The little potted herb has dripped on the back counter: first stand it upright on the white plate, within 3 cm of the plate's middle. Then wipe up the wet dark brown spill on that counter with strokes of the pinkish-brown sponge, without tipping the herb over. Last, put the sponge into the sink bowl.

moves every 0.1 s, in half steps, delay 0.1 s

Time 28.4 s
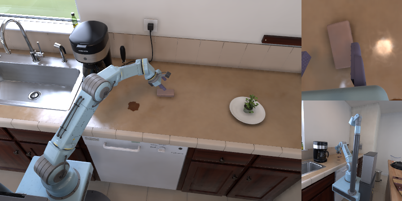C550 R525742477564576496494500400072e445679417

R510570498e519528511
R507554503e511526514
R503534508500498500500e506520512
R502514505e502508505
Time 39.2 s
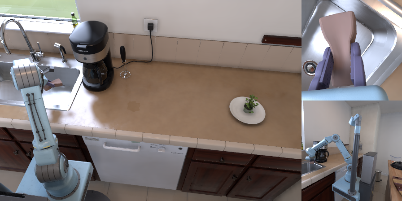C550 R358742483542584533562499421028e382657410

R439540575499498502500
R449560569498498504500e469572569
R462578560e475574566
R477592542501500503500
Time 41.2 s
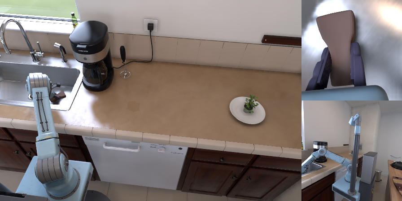C550 R344798507538587530563500422035e365703444

R500500500500500500532
hold
hold
hold
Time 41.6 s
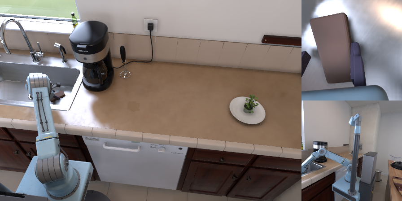C550 R344798508538587530563500422072e365703444

R501500498
hold
R501500498
R503498499
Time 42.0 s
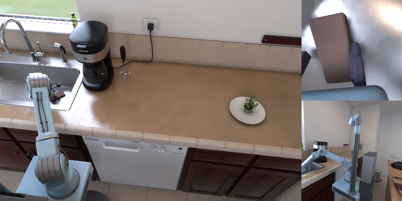C550 R344798507538587530563500422072e365703444

R504490497
R502478496
R502456496
R503434495
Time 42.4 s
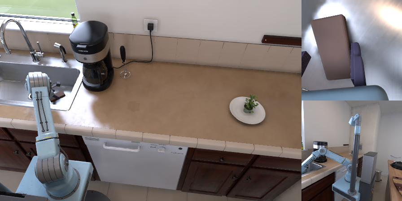C550 R344795507538587530563499422072e366701443

R502416492
R498406490
R496400489
R496402485501502498500e514446467
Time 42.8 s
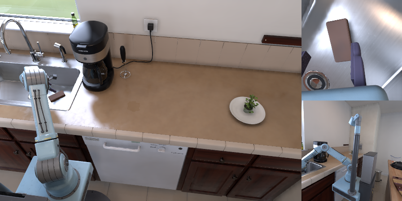C550 R344775505538587531563500422072e368689438

R496404476505502494500e506444461
R496408467509500491500
R495420460511500487500
R497436461509502486500
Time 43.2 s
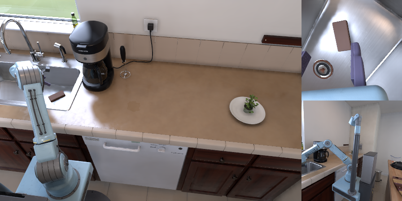C550 R343755498542584535562501422072e370676428

R498458472507502490500
R498474481505500494500
R500490491
hold
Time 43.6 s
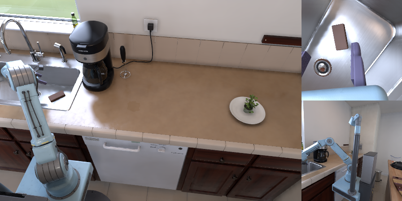C550 R343746492548579538562501421072e367669421

hold
hold
hold
hold
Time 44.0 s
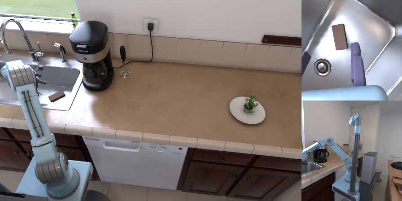C550 R343747492548579538562501421072e367669420

hold
hold
hold
hold
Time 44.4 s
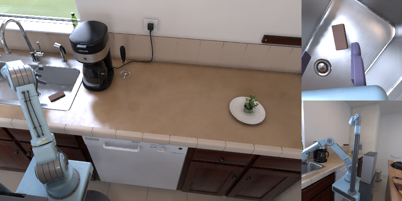C550 R343747492548579538562501421072e367669420

hold
hold
hold
hold
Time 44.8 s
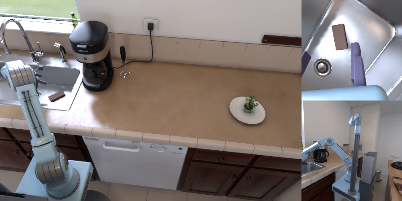C550 R343747492548579538562501421072e367669420

hold
hold
hold
hold
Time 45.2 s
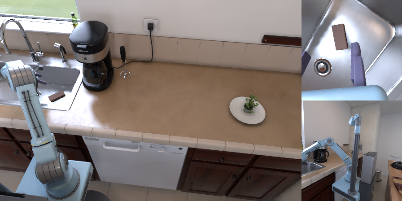C550 R343747492548579538562501421072e367669420

done
